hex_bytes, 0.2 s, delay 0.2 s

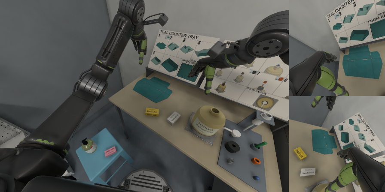R 227 249 326, 0 100 0, -20 0 98, 96, tips 15 -12 123, 21 106 124, 4 106 125, -13 107 122, -28 104 102. L -9 218 508, 0 100 0, -14 0 -99, 96, tips 15 12 123, 21 -106 124, 4 -106 125, -13 -107 122, -28 -104 102. Base. Head 8 45. Camera 1341, 0 71 70, 100 0 0

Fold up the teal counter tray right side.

8077F97FB8008008000008008008008008008008008008008008008008008008007FC8097FB8008008000008008008008008008008008008008008008008008008009797A1795800800
